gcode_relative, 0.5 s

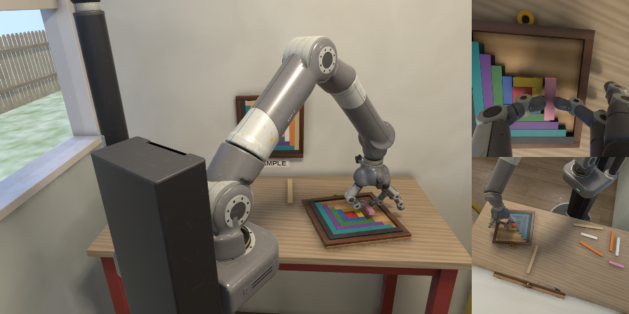R 675 -86 902, 13 7 -99, 74 -67 5, 12, tips 0 -20 158, 30 106 171, 0 16 160, -30 105 171. Base. Camera -383 -481 1573, 66 63 -40, 67 -74 -6

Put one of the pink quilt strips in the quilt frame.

G91 G1 X-0.6 Y0.2 Z-19.2 A-0.1 B-0.5 C-0.5 S0.0
